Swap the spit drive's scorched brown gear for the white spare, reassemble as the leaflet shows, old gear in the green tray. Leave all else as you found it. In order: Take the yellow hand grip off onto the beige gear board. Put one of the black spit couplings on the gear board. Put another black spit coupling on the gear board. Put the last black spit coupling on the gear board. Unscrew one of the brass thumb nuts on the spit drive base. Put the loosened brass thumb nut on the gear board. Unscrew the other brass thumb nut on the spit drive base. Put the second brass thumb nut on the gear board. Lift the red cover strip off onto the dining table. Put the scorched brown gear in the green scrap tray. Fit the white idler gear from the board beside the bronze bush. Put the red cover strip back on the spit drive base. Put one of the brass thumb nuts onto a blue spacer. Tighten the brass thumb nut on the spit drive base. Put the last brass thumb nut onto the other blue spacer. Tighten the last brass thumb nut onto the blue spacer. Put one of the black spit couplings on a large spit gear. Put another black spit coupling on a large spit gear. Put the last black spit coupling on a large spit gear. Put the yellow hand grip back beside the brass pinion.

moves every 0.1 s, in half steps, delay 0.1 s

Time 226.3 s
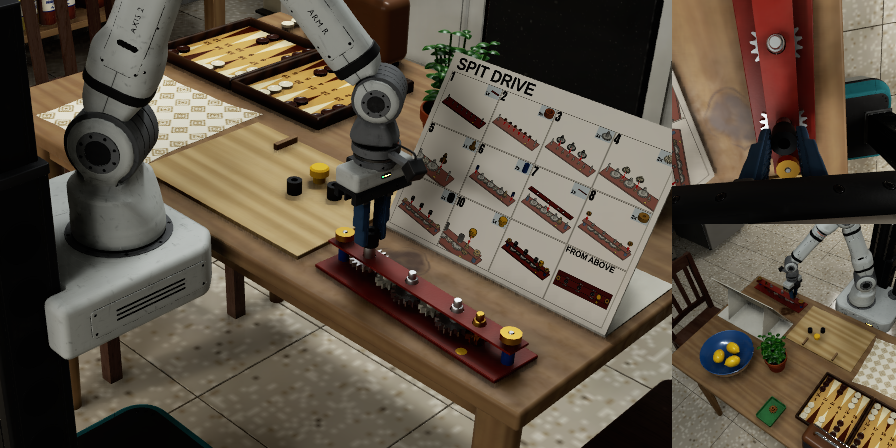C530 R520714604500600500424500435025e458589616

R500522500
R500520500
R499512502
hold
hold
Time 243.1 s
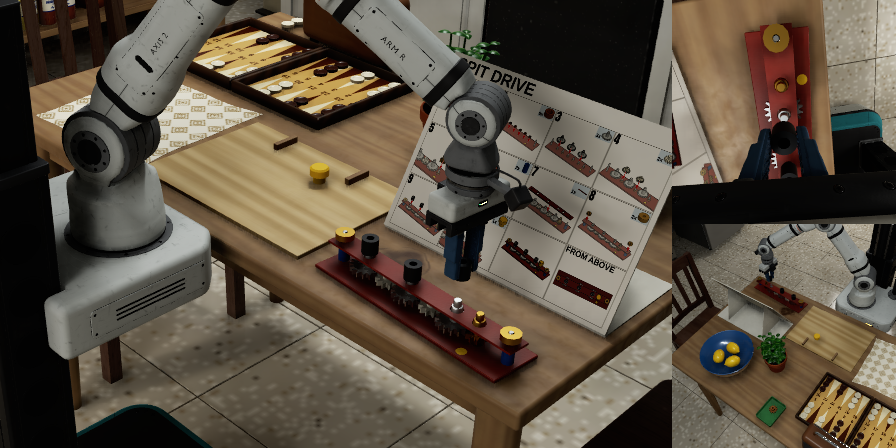C530 R550706571500600500424500435025e477601600

R500544500
R500532500
R499524502
R499522502
R502520501
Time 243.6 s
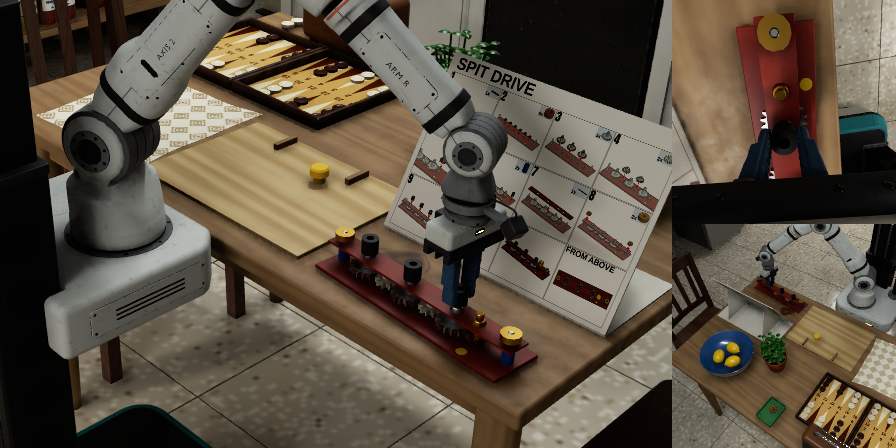C530 R550716571500600500424500435025e481604599

hold
hold
R502504501
R502496501
R500488500
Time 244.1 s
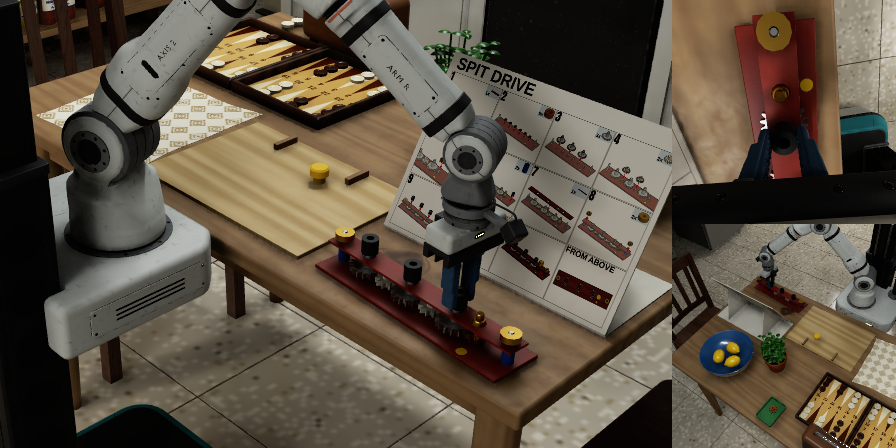C530 R550717571500600500424500435025e481604599

R500480500
R500482500
R500488500
hold
R500494500
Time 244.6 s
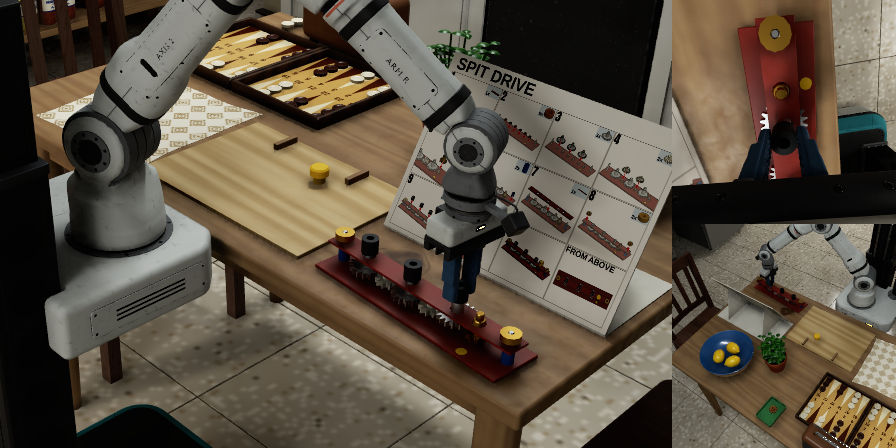C530 R550714571500600500424500435025e480603599

hold
R500496500
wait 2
R500506500
R500514500
R500522500
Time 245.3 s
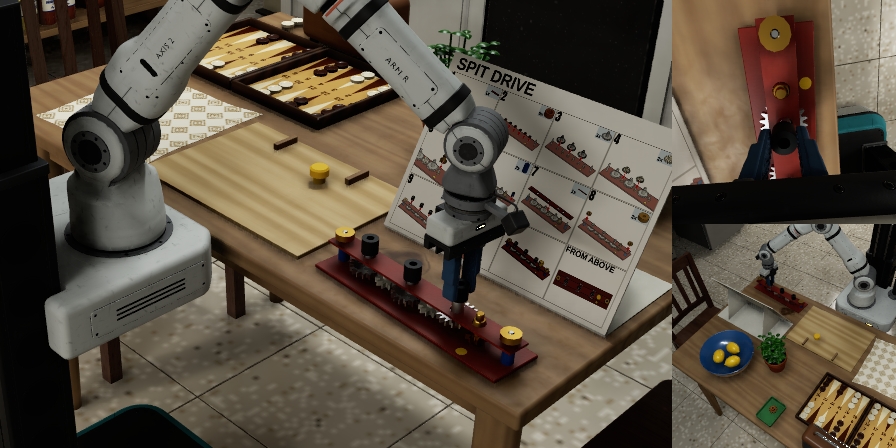C530 R550714571500600500424500435025e480603599

R500520500
hold
R499506502
hold
hold
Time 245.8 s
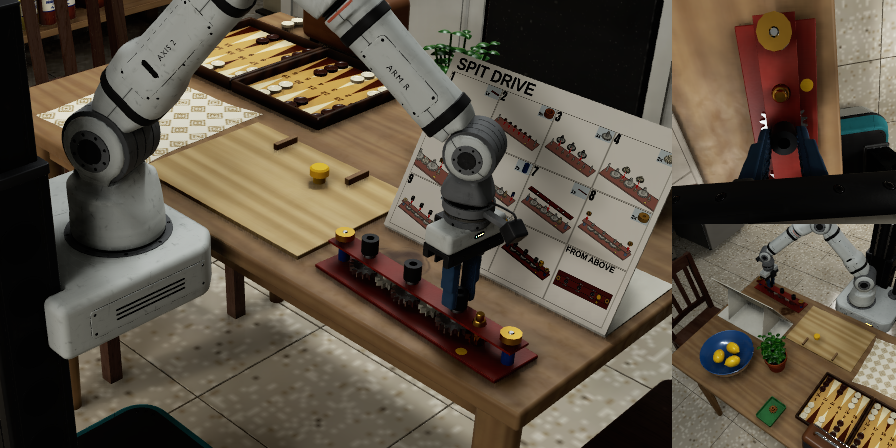C530 R550717571500600500424500435025e481604599

R500508500502500501514
R500508500502500501512
hold
hold
hold
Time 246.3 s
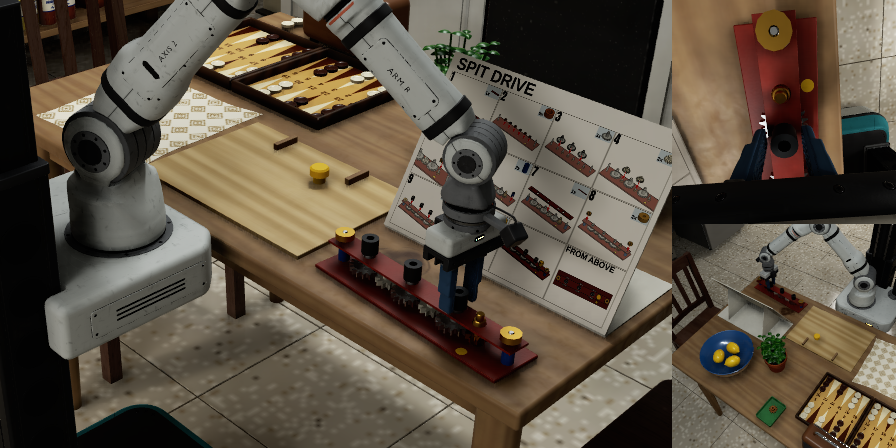C530 R550718571500600500424500435037e482604598

R500498500
hold
hold
R500476500
R498456508500500500511
R481454544
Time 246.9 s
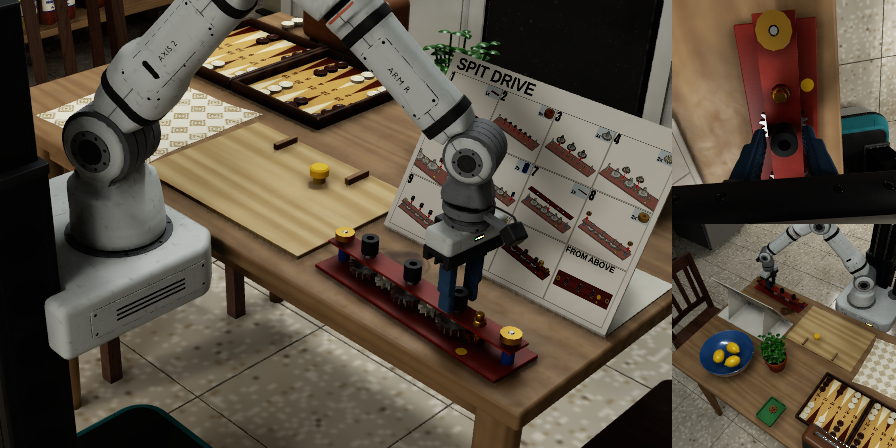C530 R550717571500600500424500435037e481604599

R462472586
R448486617
R441492625
R440496627
R442498628500500500500
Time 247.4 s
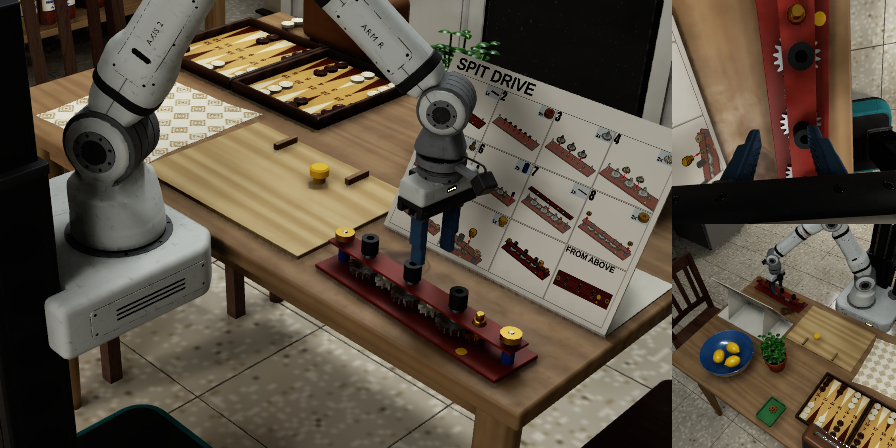C530 R539709595500600500424500435048e467593613

R442500628
R441500629
R441498629
R441498629
R442500628
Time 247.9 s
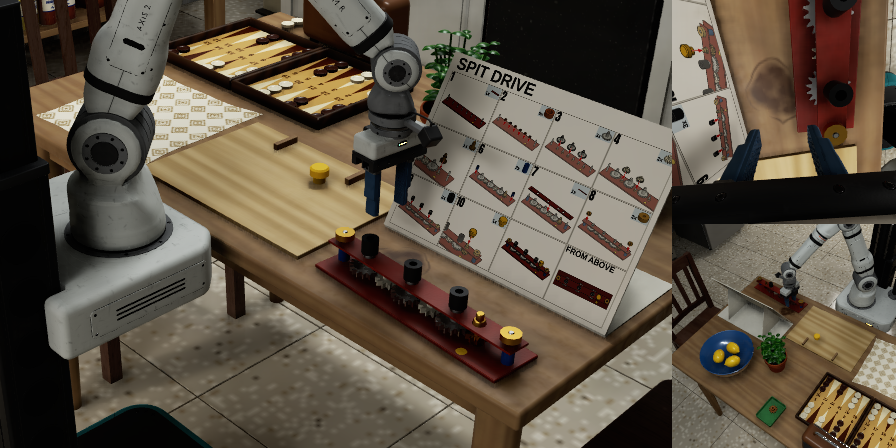C530 R524709628500600499424500435048e455588625

R442502628
R441504629
R441508629
R442518628
R446530621
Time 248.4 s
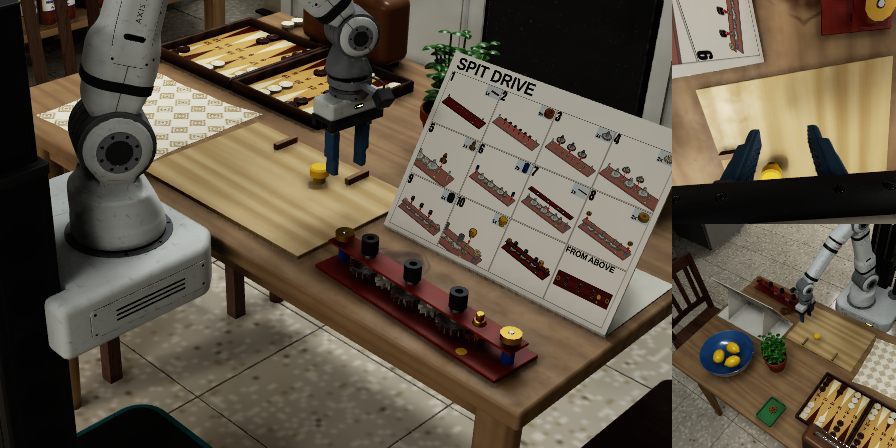C530 R508711660500600499424500435048e449587634

R460540590
R475542557
R491530527
R497512510
hold
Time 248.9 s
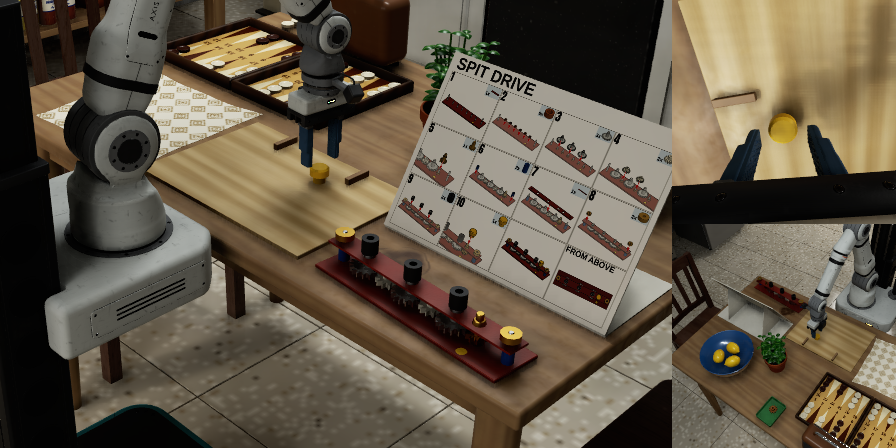C530 R501719677500600500424500435048e453589642

hold
R500516500500500500497
R500532500
R500538500500500500507
R500528500
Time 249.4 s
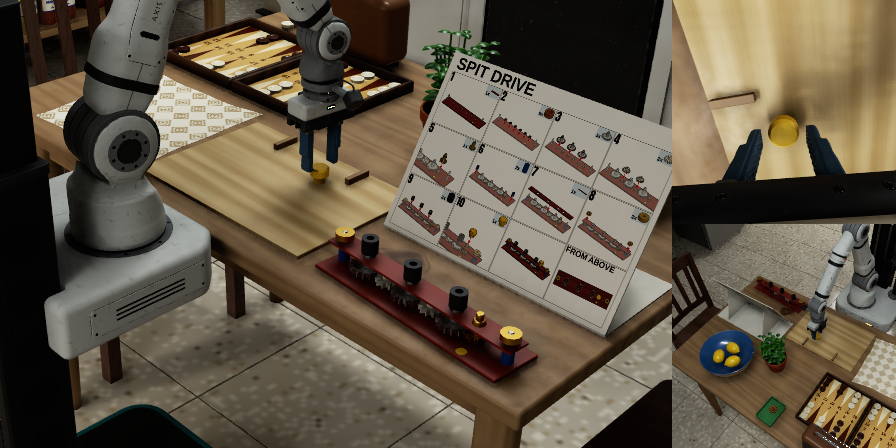C530 R501722677500600500424500435045e455590644

R498516499
hold
hold
R500500500500498500478
hold
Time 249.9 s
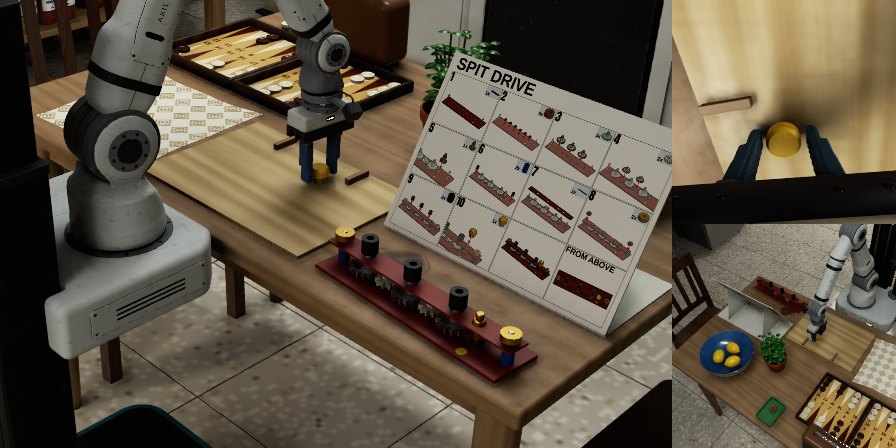C530 R501726677500600500424500435045e458592646

R500500500500500500500
hold
hold
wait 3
R500488500
R504476493
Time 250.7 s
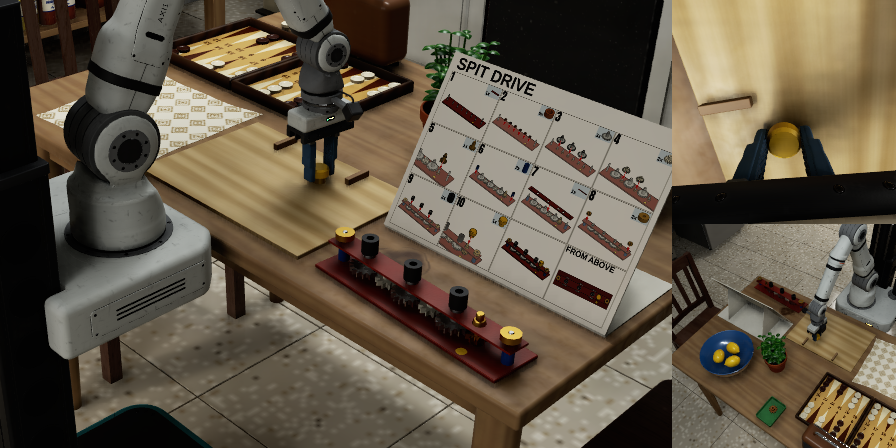C530 R501726677500600500424500435032e458592646

R521468459
R540468419
R552472392
R556474385
R558476381
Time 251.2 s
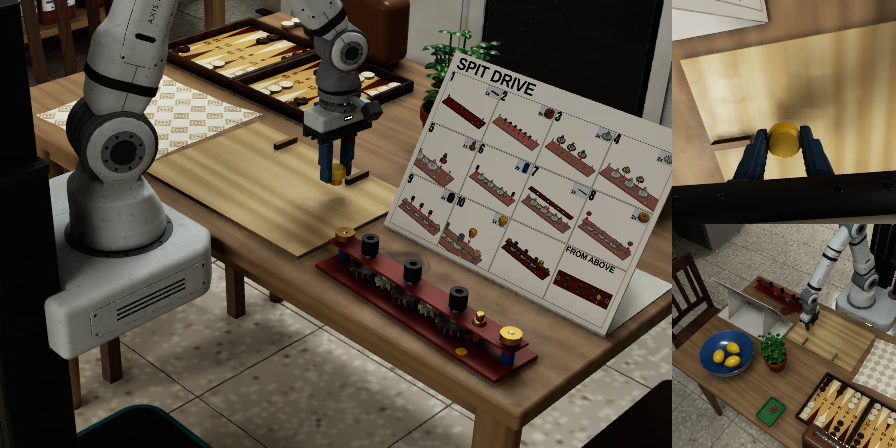C530 R511718657500600501424500435032e456589634

R560476378
R560476378
R559478379
R559478379
R560478378
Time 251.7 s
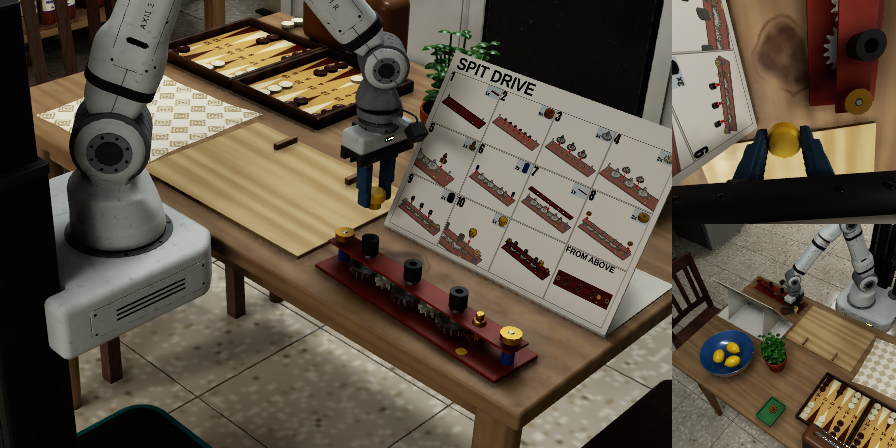C530 R526712627500600501424500435032e459589623

R560478378
R560480378
R560478380
R560478380
R559480379
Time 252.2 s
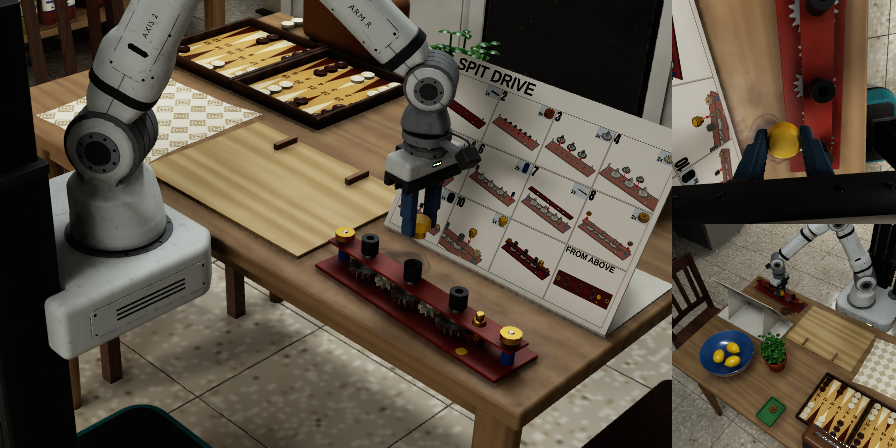C530 R541706596500600501424500435032e468593612

R560482378
R559482379
R558484386
R547488407
R534496432
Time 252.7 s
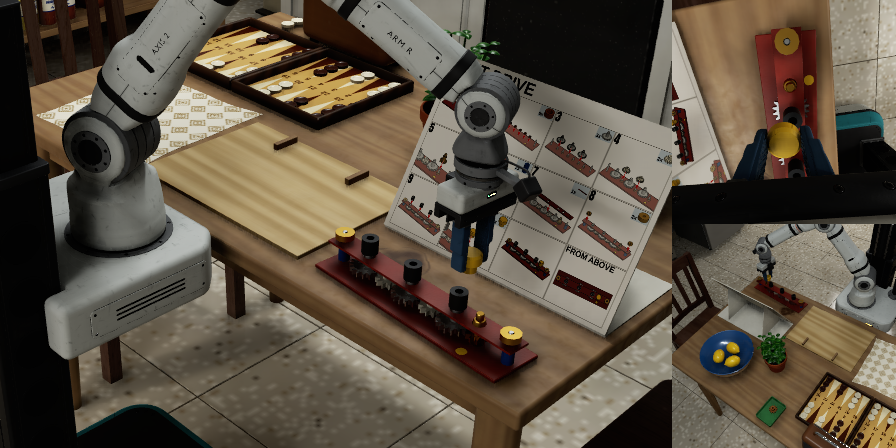C530 R554702569500600500424500434032e477600601

R517498464
R507500488
hold
hold
R499522502
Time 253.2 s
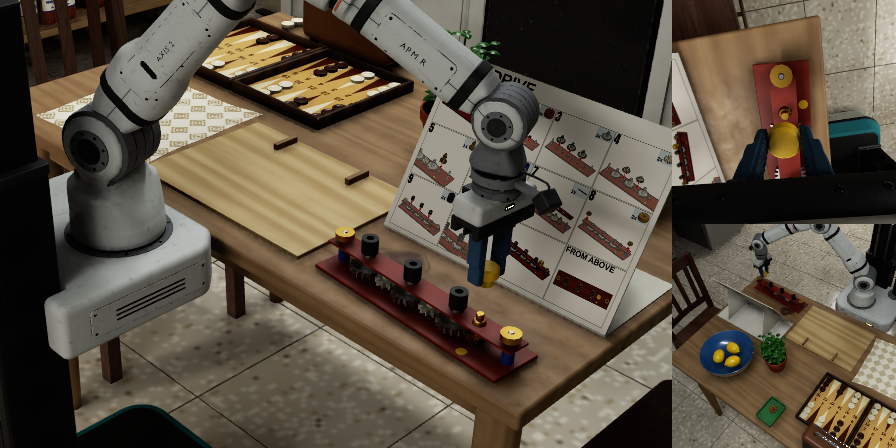C530 R557702563500600500425500434032e481604597

R499542502
R500554500
R500552500
R500542500
R500534500
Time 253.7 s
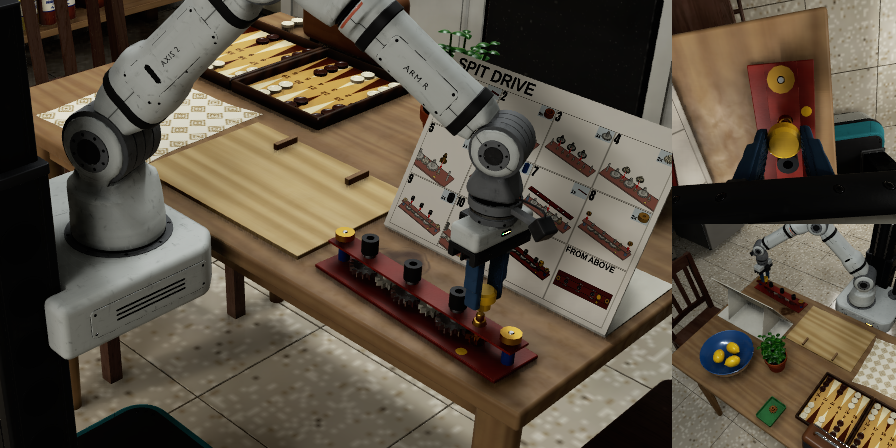C530 R557713563500600500424500434032e485608595

R500526500
R501526503
R501518503
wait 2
R501506503
R502498501
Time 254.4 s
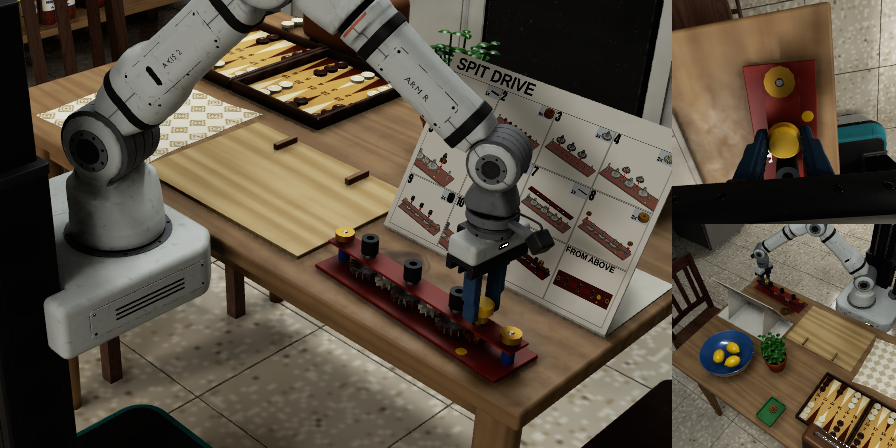C530 R557716563500600499424500435032e486609595

R502488501
R501480503
R501480503
R502488501
R502492501
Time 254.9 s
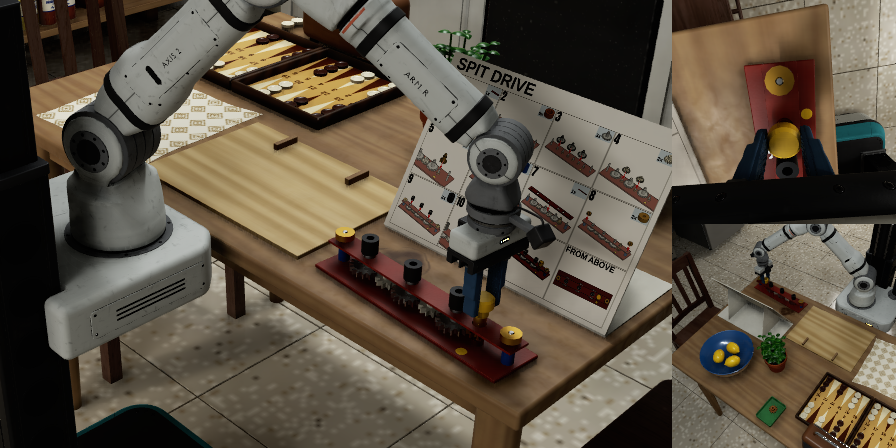C530 R557713563500600499424500435032e485608595

hold
R502494501
hold
R501496503
hold
hold
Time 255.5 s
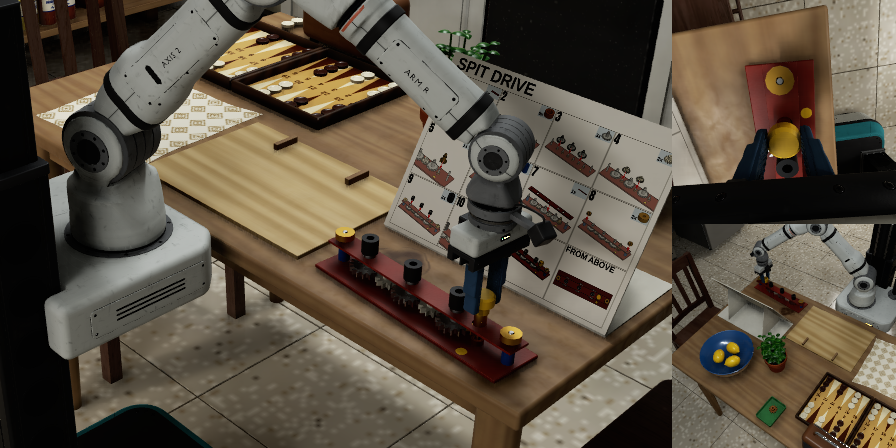C530 R557713563500600499424500434032e484607595

R502506501
R501514503
R501522503
R501520503
R502512501
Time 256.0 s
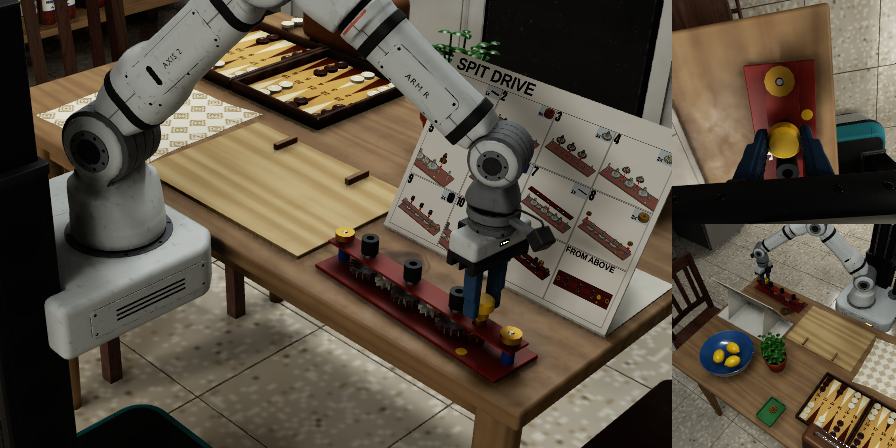C530 R557716563500600499424500435032e486609595

hold
hold
R501508503502500501514
R501508503502500501512
hold
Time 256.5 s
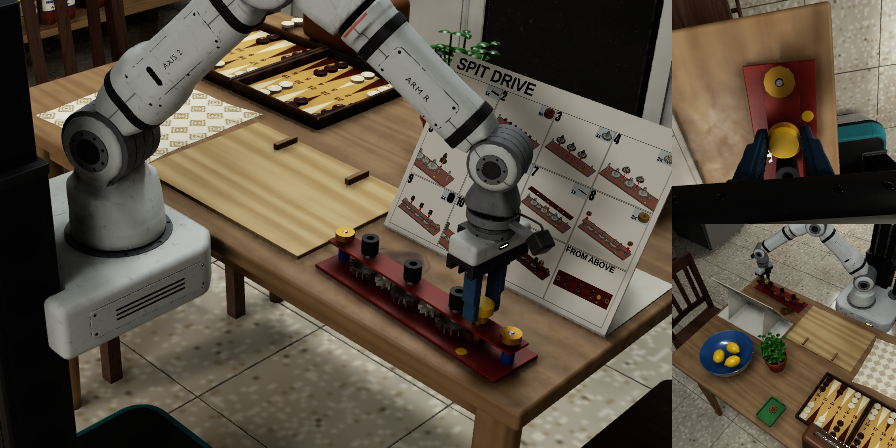C530 R557716563499600500424500434037e486609594

hold
hold
hold
hold
hold
R501474498
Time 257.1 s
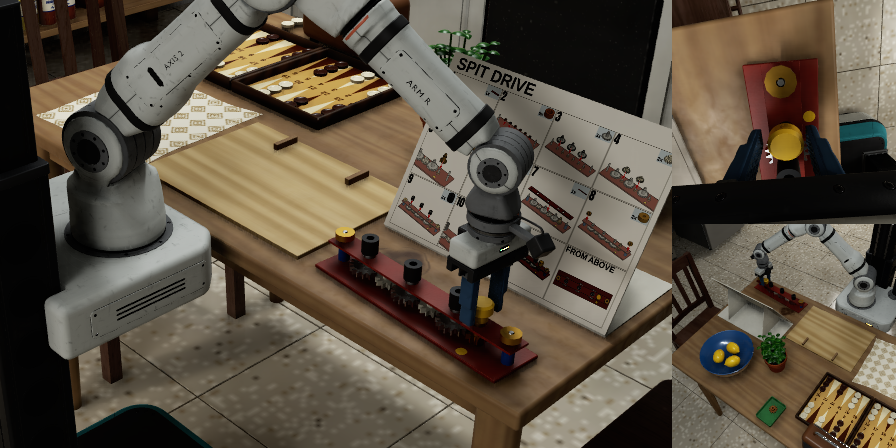C530 R557717563500600500424500434044e486609594

R499448502500500500540
R488418514498500499540
R475404530500500500540
R464394542500500500540
R462396546500500500540
